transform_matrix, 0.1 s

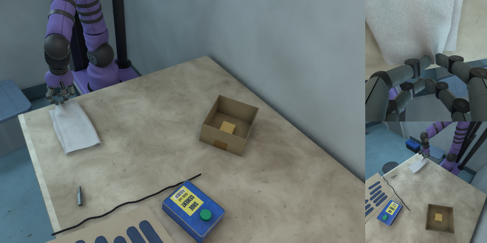R 237 -237 50, -23 -9 -97, -11 -99 11, 2, tips 18 -1 143, 18 18 148, -18 4 148, -18 -7 148. Camera 1158 -376 801, -55 44 -71, 56 83 8
matrix: 0.966 -0.107 -0.233 0.237 -0.131 -0.988 -0.087 -0.237 -0.221 0.115 -0.969 0.050; gripper: 0.002; thumb: 0.018 -0.001 0.143; index: 0.018 0.018 0.148; middle: -0.018 0.004 0.148; ring: -0.018 -0.007 0.148

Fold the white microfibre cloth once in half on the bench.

matrix: 0.960 -0.122 -0.251 0.236 -0.160 -0.978 -0.134 -0.237 -0.229 0.169 -0.959 0.044; gripper: 0.000; thumb: 0.018 0.001 0.143; index: 0.018 0.012 0.146; middle: -0.018 -0.013 0.140; ring: -0.018 0.009 0.140
